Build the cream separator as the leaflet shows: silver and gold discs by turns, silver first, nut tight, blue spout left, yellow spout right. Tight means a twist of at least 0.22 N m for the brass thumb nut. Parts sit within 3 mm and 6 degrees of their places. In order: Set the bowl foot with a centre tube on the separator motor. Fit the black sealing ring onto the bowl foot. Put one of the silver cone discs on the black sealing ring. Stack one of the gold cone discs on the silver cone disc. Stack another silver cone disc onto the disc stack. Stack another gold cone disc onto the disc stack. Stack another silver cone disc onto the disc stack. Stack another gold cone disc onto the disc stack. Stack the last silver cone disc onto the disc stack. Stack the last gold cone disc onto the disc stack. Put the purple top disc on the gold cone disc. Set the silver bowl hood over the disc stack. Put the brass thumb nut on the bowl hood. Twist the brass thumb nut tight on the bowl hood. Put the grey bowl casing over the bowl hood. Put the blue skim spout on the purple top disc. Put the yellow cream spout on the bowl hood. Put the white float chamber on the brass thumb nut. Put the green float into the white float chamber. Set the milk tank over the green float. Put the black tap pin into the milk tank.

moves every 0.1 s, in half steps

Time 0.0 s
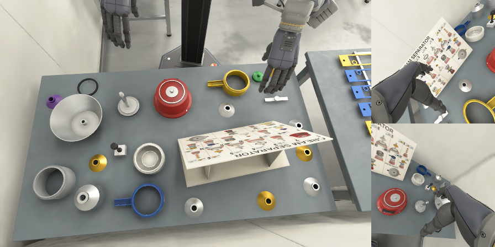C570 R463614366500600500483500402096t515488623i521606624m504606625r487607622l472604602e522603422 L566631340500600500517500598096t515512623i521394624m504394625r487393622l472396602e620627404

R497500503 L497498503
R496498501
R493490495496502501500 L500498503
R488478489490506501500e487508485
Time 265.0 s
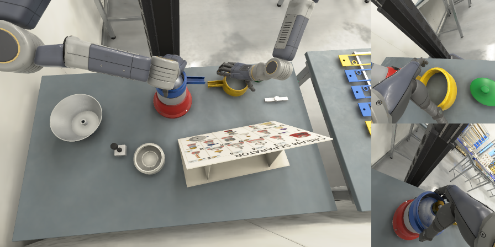C570 R490653349499600501517500599096t516480620i521608623m504606625r487602623l472598605e417582320 L562689369500600500576500435096t515536606i521370607m504370608r488369604l470377586e601594408

R497508503
R497502503
hold
hold
Lt500494506i500508507m500508507r500509507l502508508
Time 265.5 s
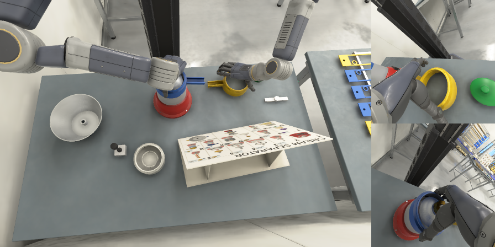C570 R490654349499600500517500599096t516480620i521608623m504606625r487602623l472598605e417582321 L562689369500600500576500435096t515536606i521370607m504370608r488369605l470377586e601594408

Lt500488510i500512510m500512510r500512510l502511511
Li500512510m500512510r500512510l501512511
Lt500491506i500513509m500512509r500512508l500511508
Rt496513503m501489502 Lt500495503i500514508m500512507r500513508l500509506
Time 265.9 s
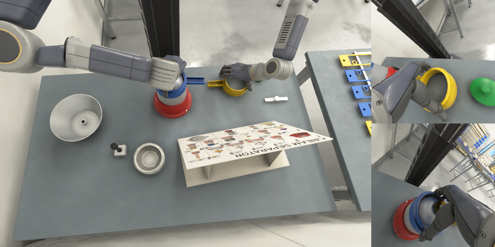C570 R490654349499600500517500599096t515480620i521608623m504606625r487602623l472598605e417582321 L562689369500600500576500435096t515523617i521386620m504385621r488385617l472394601e601594408

Lt500496502m500512506r500512506
Lt500496502i500507503m500506503r500505503l500502501
Lt500501500i500501500m500501500r500504501
Lt500499500i500505502r500503500l500501501
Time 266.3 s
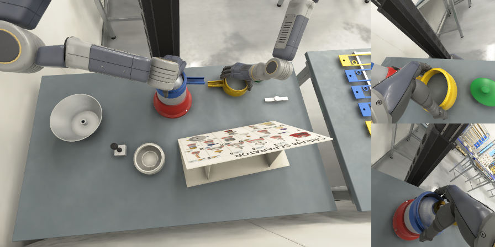C570 R490654349499600500517500599096t514480619i521608624m505606626r487602623l472598605e417582321 L562689370500600500576500435096t515522618i521392623m504393625r488394622l472397603e601594408

Lt500490503i500509503m500504500
Lt500482505i500513504m500506501
hold
Rt498513503m500489501 Lt499480505i499518505m500510502r500505501l500503502
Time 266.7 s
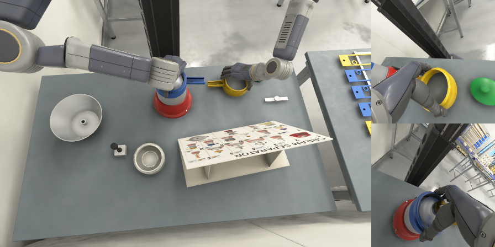C570 R490654349499600500517500599096t515480619i521608624m505606626r487602623l472598605e417582321 L562689369500600499576499435096t516518620i521392623m504393625r488396621l472399604e601594407

Lt499482504m500511502
Lt498482504
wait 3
Rt500507502i500491503m500495501r500499500 L499472501
Rt499500500i500499500m500500501r500500501 L497440500e524468508
